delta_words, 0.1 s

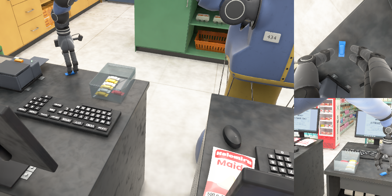R -374 630 1077, 0 100 0, 48 0 -88, 46, tips 0 -37 177, 15 32 178, -15 32 178. Camera 676, 1 60 80, 100 -2 0

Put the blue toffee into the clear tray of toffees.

R down 2 close 5t500502500i500499500m500499500
